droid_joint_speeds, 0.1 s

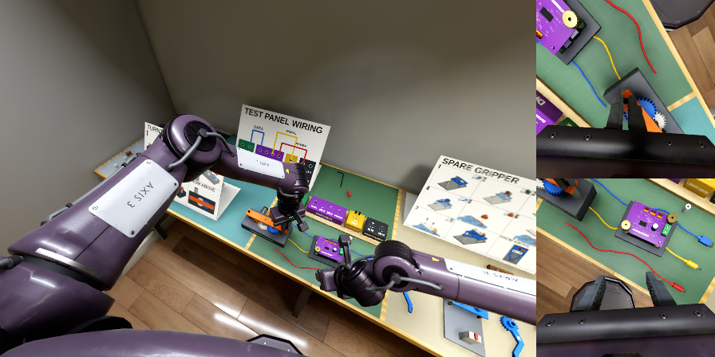R joints 62 51 -101 122 -48 -47 -55, 372 -120 123, 35 12 -93, 32 -95 -1, 60. L joints 88 -1 -135 65 -48 16 -165, 521 33 83, 0 0 -100, -53 85 1, 7. Torso joints 870. Base. Camera 133 15 779, 65 14 -75, 20 -98 0

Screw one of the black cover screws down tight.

[0.00, 0.00, 0.00, 0.00, 0.00, 0.00, 0.00, 0.46, 0.02, -0.02, -0.04, 0.00, 0.03, 0.03, -0.15, 0.80, 0.000, 0.000, 0.000, 0.00]
